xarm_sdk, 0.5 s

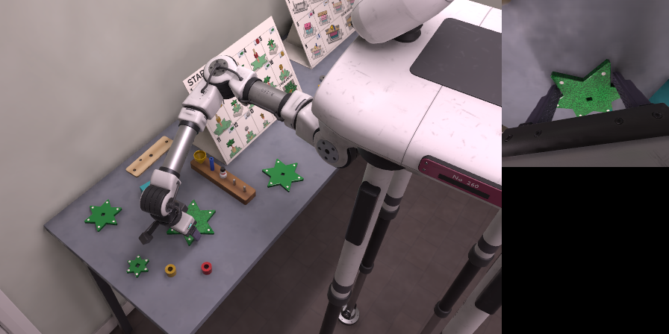R 565 232 815, 2 -29 -96, 100 5 0, 84. Base. Camera -4 722 1948, 36 -53 -77, -83 -56 -1
arm.set_servo_cartesian([564.7, 232.3, 814.5, 179.9, 16.9, 93.0])
arm.set_gripper_position(646)
base.move(0.0, 0.0, 0.0)

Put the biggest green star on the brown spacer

arm.set_servo_cartesian([565.2, 231.9, 841.6, 179.8, 16.8, 93.0])
arm.set_gripper_position(516)
base.move(-0.1, -0.1, 0.0)
